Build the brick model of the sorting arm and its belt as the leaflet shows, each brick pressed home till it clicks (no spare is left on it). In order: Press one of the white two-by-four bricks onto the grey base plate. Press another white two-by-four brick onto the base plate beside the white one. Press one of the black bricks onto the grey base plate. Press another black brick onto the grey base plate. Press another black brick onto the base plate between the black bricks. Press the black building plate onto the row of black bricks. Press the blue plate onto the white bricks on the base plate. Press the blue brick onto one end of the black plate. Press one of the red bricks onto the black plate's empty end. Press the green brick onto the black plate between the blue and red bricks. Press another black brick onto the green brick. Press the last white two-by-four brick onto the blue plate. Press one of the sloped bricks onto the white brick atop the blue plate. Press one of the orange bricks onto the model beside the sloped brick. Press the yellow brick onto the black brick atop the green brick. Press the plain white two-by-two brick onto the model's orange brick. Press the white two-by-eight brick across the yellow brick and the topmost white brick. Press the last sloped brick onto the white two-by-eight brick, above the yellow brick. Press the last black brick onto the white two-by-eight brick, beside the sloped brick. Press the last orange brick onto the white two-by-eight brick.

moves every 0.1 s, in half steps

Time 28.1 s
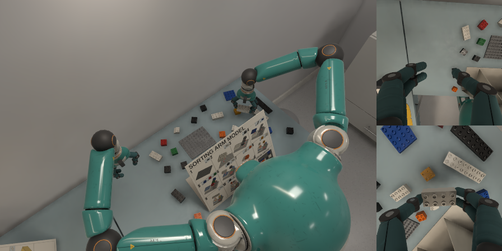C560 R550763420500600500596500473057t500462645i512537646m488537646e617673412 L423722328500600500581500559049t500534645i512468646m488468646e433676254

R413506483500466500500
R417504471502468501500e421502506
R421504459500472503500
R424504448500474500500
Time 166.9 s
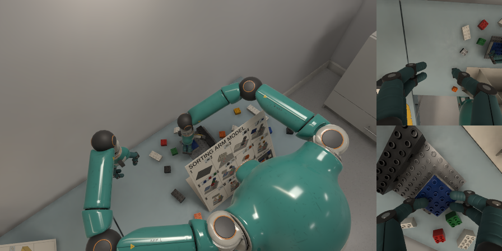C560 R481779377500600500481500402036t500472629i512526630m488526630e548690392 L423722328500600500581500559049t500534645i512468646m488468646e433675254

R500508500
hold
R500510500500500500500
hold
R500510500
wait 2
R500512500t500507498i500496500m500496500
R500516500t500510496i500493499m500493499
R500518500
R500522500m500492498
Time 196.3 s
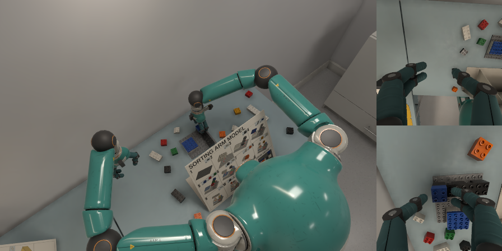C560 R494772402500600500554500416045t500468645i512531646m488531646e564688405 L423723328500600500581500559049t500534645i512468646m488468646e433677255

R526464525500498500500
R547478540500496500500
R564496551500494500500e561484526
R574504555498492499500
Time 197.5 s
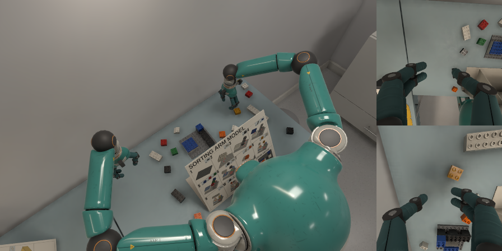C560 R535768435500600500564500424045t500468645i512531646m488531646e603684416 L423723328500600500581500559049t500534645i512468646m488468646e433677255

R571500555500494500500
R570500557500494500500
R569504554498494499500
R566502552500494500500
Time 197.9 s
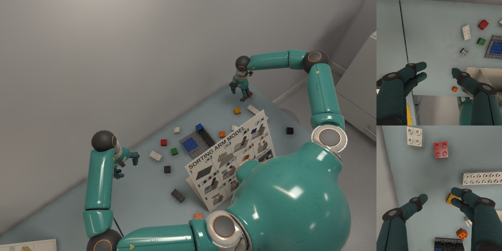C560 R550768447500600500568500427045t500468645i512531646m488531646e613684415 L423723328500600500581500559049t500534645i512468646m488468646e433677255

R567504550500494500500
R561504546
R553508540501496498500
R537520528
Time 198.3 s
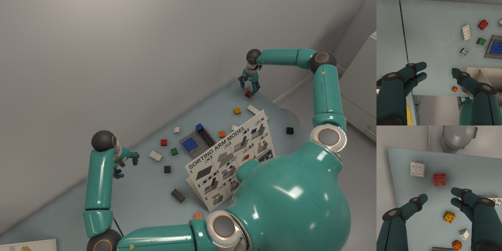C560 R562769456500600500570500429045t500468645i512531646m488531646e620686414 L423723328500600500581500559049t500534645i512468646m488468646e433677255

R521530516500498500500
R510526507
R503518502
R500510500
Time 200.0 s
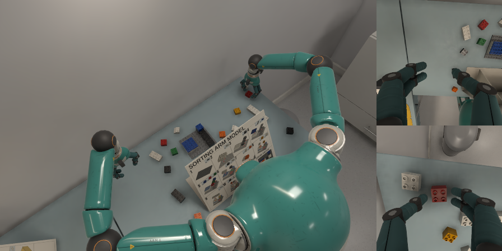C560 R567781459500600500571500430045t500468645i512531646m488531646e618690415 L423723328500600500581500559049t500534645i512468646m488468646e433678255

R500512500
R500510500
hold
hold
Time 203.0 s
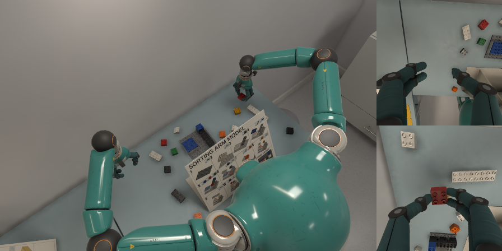C560 R551763438500600500567500426025t500479644i512521646m488521646e617680414 L423723328500600500581500559049t500534645i512468646m488468646e433678255

R444502428499506502500
R443502425497504500500
R443502425498504499500
R445500429500506500500e448492499
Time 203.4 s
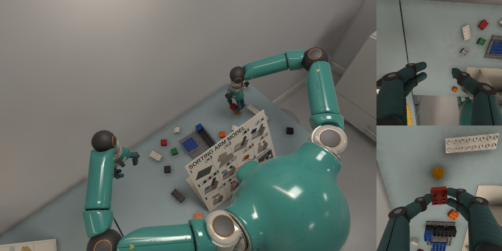C560 R539763422500600500564500424025t500479644i512521646m488521646e608679415 L423723328500600500581500559049t500534645i512468646m488468646e433678255

R445500429500506500500
R445498429499506502500
R449504432499506502500
R443500432500506500500
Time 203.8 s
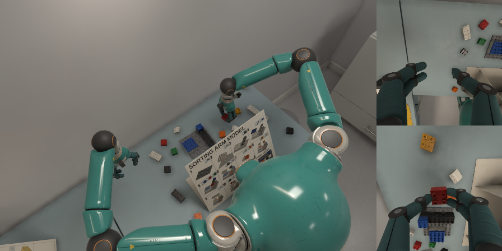C560 R527763407500600500561500420025t500479644i512521646m488521646e597678414 L423723328500600500581500559049t500534645i512468646m488468646e433677255

R444498431500504500500
R445498429500504500500e432492484
R448502429500506500500
R449508432500506500500
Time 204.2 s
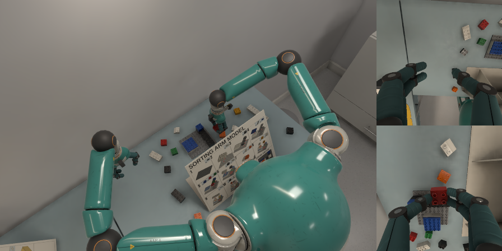C560 R515763392500600500557500418025t500479644i512521646m488521646e582677411 L423723328500600500581500559049t500534645i512468646m488468646e433677255

R455514444499504502500
R465520456499504502500
R479528474
R493534490
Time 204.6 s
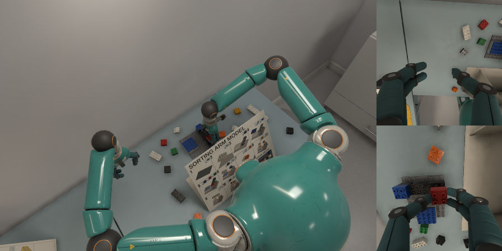C560 R507768382500600500555500417025t500479644i512521646m488521646e571680408 L423723328500600500581500559049t500534645i512468646m488468646e433677255

R500530497
R500520500
R500510503
R502506501
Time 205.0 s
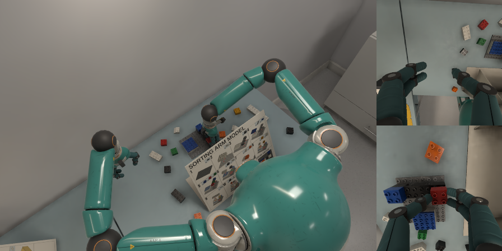C560 R507772382500600500555500417025t500479644i512521646m488521646e570683408 L423723328500600500581500559049t500534645i512468646m488468646e433677255

hold
hold
hold
R499500502500502500500
R500502503
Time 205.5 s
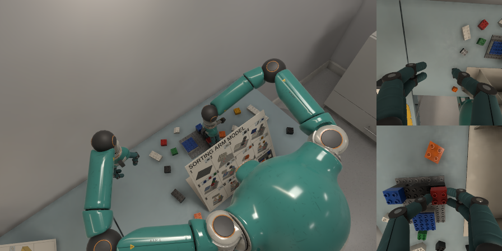C560 R507773382500600500555500416025t500479644i512521646m488521646e571684408 L423723328500600500581500559049t500534645i512468646m488468646e433677255

R502504501500502500500
R502504501
hold
hold
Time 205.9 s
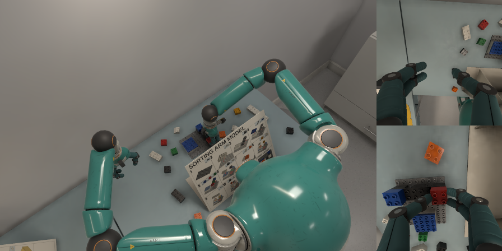C560 R507773382500600500554500416025t500479644i512521646m488521646e571684408 L423723328500600500581500559049t500534645i512468646m488468646e433677255

hold
R499500502500502500500
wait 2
R500502500
hold
R500502500
R501504498
hold
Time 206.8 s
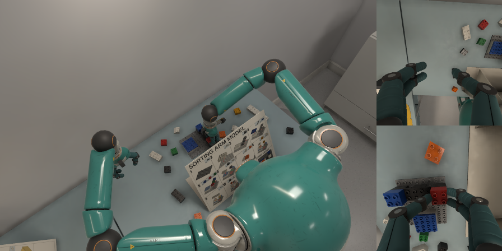C560 R507774383500600500553500415025t500479644i512521646m488521646e571684408 L423723328500600500581500559049t500534645i512468646m488468646e433677255

R500506500
R500508500
hold
R503508500
hold
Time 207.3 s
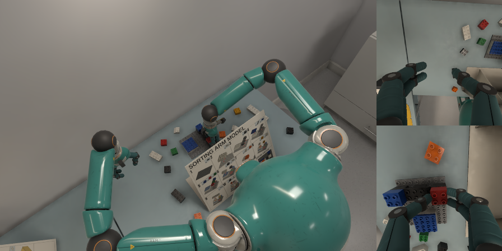C560 R507774383499600500553500415025t500479644i512521646m488521646e571684408 L423723328500600500581500559049t500534645i512468646m488468646e433677255

hold
R503506500
R503502500
R501500498
R501500498
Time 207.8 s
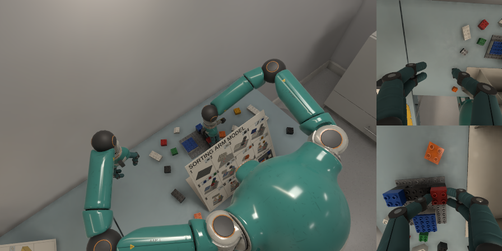C560 R507774382500600500553500415025t500479644i512521646m488521646e571684408 L423723328500600500581500559049t500534645i512468646m488468646e433678255

hold
hold
R498502499
R498504499
R500506500
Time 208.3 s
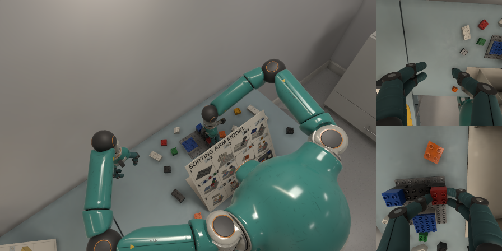C560 R507774382500600500553500415025t500479644i512521646m488521646e570684408 L423723328500600500581500559049t500534645i512468646m488468646e433677255

R500506500
hold
R500508500
hold
Rt500524489m500479492
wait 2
R502510501
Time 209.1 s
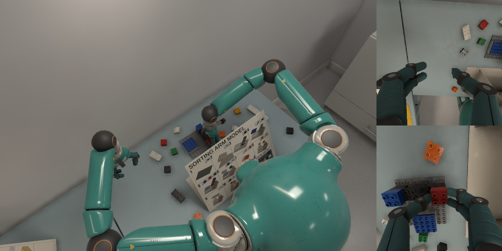C560 R507774382500600500553500415025t500479644i512521646m488521646e570684408 L423723328500600500581500559049t500534645i512468646m488468646e433677255

R500514503
R502516501
R502514501
R502516501
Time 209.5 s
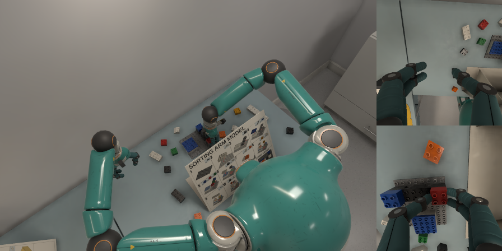C560 R507775382499600500553500415025t500479644i512521646m488521645e570685408 L423723328500600500581500559049t500534645i512468646m488468646e433677255

R502520501
R502522501
R502524501t500525489i500479493m500481494
hold
hold
R502524501
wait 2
R502518501
R502512501
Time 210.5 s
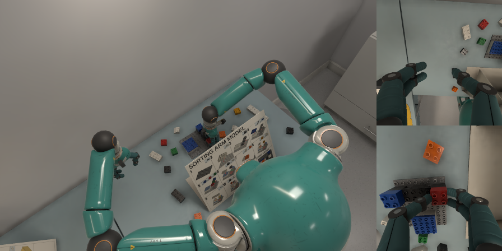C560 R507775382499600500553500415025t500479644i512520646m488521645e570685408 L424723327500600500581500559049t500534645i512468646m488468646e433678255

R502506501
R502502501t500519493i500484495m500485496
Rt500507498i500494499m500495499
Rt500499500i500501500m500501500
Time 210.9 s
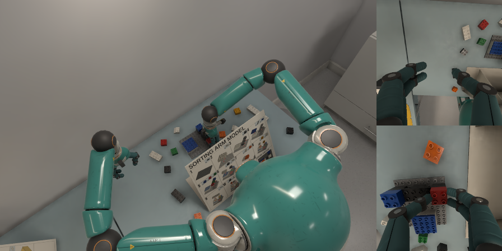C560 R507775382500600499553500415026t500478644i512521646m488521646e570685408 L423723328500600500581500559049t500534645i512468646m488468646e433678255

Rt500498500i500502500m500502500
Rt500497500i500503500m500503500
Rt500497500i500504500m500504500
Rt500493500i500508500m500507500
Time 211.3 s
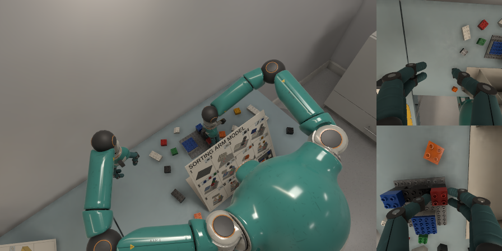C560 R507775382500600500553500415033t500475645i512524646m488525646e570685408 L423723328500600500581500559049t500534645i512468646m488468646e433677255

hold
hold
Rt500498501i500502500
hold
hold
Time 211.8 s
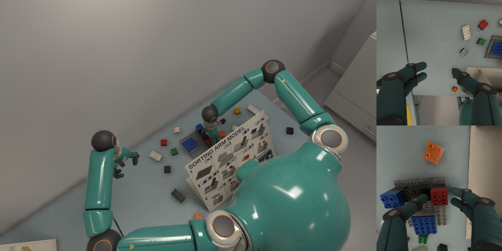C560 R507775382500600500553500415045t500468645i512531647m488531646e570685408 L423723328500600500581500559049t500534645i512468646m488468646e433677255

R500486500 L507510510500502500500t500498500i500501500m500501500
R502472501 L516518519500504500500t500493499i500505500m500505500
R506460509500502500500e513470500 L523528530500506500500t500497500i500502500m500502500
R514458518500506500500 L528536539500506500500t500492498i500506499m500506499
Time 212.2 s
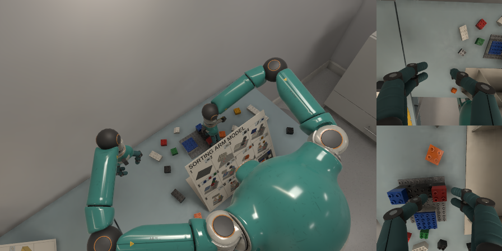C560 R508770383500600500553500415045t500468646i512531647m488531646e572681408 L426726332500600500582500557042t500529645i512470646m488470646e432679258

R532472534500510500500 L536544545500508500500t500503500i500499500m500499500
R546488552498514499500 L544550551500510500500t500503501
R555494564500518497500 L546548555500510500500i500497501m500497501
R557496565501518498500 L547548558500510500500
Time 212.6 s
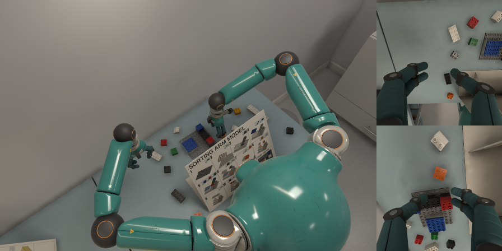C560 R517765393500600500544500410045t500468646i512531647m488531646e583678412 L435736342500600500586500551044t500531645i512470646m488470646e431683268

R555496566500518500500 L544550555500508500500
R556494569500518500500 L542554557500508500500
R559496569500518500500e564492505 L542554557500510500500e507522560
R557498568500518500500 L545552556501510498500
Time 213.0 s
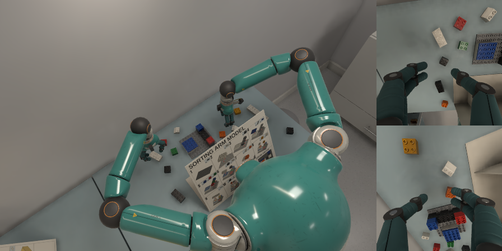C560 R529764408500600500531500405045t500468646i512531647m488531646e598677414 L445747355500600499589500545046t500532646i512469647m488469647e432689281

R552498564500516500500 L545548556503510500500
R550502557501516498500 L545550554500510500500
R543500552501514498500 L540552550500510500500
R540500547500512500500 L536554545502508501500
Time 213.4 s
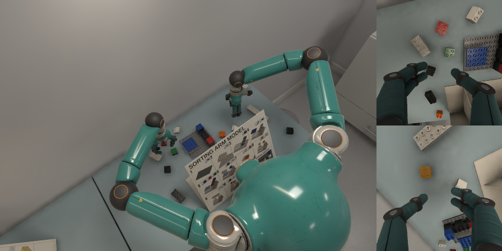C560 R539764419500600500521500402045t500468646i512531647m488531646e609677414 L453757365500600499592500539046t500532646i512469647m488469647e435695294

R533498540500512500500 L529554534502506501500
R527498530500510500500 L519550524500504500500
R519498522500506500500 L510546513
R511500516 L503540502
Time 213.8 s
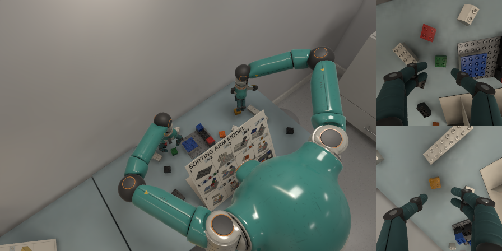C560 R546764428500600500513500401045t500468646i512531647m488531646e615678414 L459769372500600499594500535046t500532646i512469647m488469647e438701301

R507500508501502498500 L501530498
R505500504 L500520500
L500512500
R499500502 L500506500
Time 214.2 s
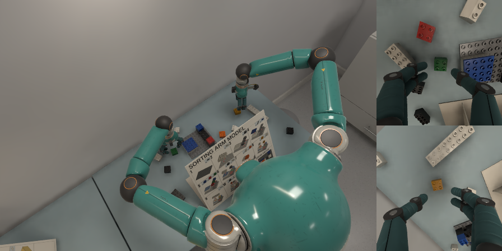C560 R547763429500600500512500401045t500468646i512531647m488531646e615678414 L459774372500600499593500535046t500532646i512469647m488469647e439704301

L500502500
L500502500
hold
hold
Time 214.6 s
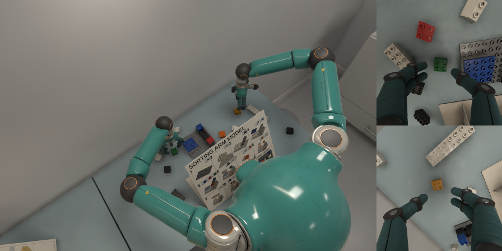C560 R547763429500600500512500401045t500468646i512531647m488531646e615678414 L459775372500600500593500535046t500532646i512469647m488469647e439704301

hold
Le499484502
Le499464504
Le501454508
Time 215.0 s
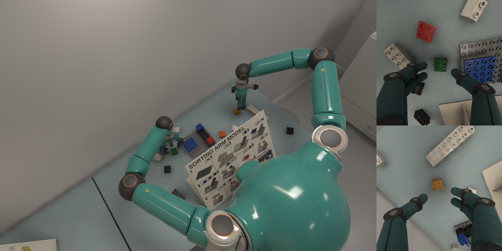C560 R547763429500600500512500401045t500468646i512531647m488531646e615678414 L459775372500600500594500535046t500532646i512469647m488469647e439701302

Re498494499 Le506452509
Le507454510
Le509452512
Le512454514
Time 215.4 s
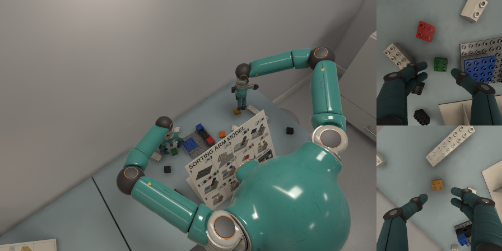C560 R547764429500600500512500401045t500468646i512531647m488531646e615678414 L459775372500600500593500536046t500532646i512469647m488469647e440691305

Le515454514
hold
Le505488504
hold
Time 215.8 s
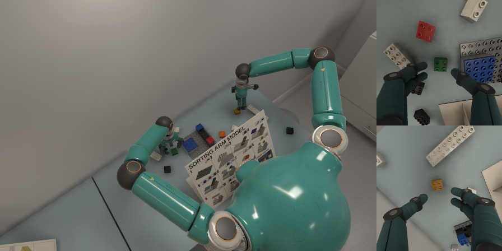C560 R547763429500600500512500401045t500468646i512531647m488531646e615677414 L459775372500600500593500536046t500532646i512469647m488469647e442684307

hold
hold
L500510500
L501520498500502500500
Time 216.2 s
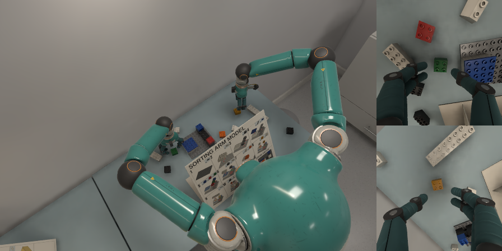C560 R547763429500600500512500401045t500468646i512531647m488531646e615677414 L459776372500600500594500535046t500532646i512469647m488469647e442684307

L503526500
L502524501
L502522501
L502518501
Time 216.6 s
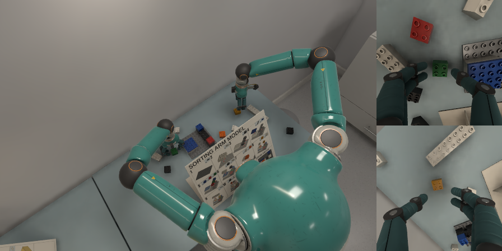C560 R547763429500600500512500401045t500468646i512531647m488531646e615677414 L460781372500600500594500535046t500532646i512469647m488469647e443687308

L501514498
L500510500
hold
hold
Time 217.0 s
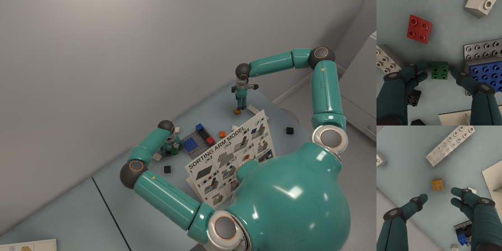C560 R547763429500600500512500401045t500468646i512531647m488531646e615677414 L460783372500600500594500535046t500532646i512469647m488469647e443689309

Lt500495500i500504500m500504500
Li500505500m500505500
Lt500495500i500505500m500505500
Lt500495500i500505500m500505500
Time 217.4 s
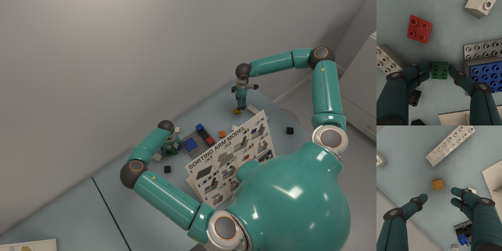C560 R547763429500600500512500401045t500468646i512531647m488531646e615677414 L460783372500600500594500535037t500527646i512473647m488473647e443689309

Lt500495500i500505500m500505500
Lt500495500i500505500m500505500
Lt500495500i500505500m500505500
Lt500499500i500501500m500501500
Lt500489496i500508497m500508497
Lt500479491i500516494m500516494
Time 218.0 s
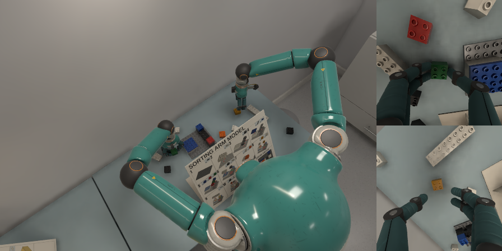C560 R547763429500600500512500401045t500468646i512531647m488531646e615677414 L460783372500600500594500535027t500522646i512478647m488478647e443689309

Lt500472486i500521491m500521491
Lt500473487i500521492m500521492
hold
hold
L500486500
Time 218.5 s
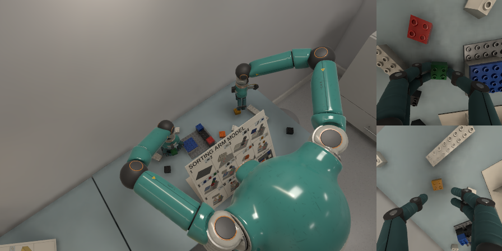C560 R547763429500600500512500401045t500468646i512531647m488531646e615677414 L460783372500600500594500535025t500521645i512479646m488479646e443689309

L500470500
L499452502
L502444501
L509432504
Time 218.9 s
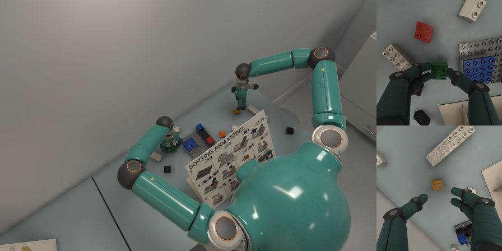C560 R547763429500600500512500401045t500468646i512531647m488531646e615677414 L460773372500600500594500535025t500521645i512479646m488479646e442684307

L522430507500496500500
L547452520500492500500e520468520
L569482531500490500500
L576500539498488499500
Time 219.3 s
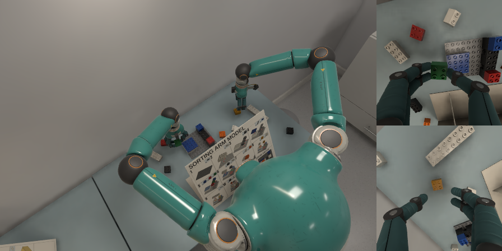C560 R547764429500600500512500401045t500468646i512531647m488531646e615678414 L469763376500600500592500539025t500521645i512479646m488479646e446678311

L574502541500488500500
L578502539500488500500
L580500537500488500500
L578500536500488500500
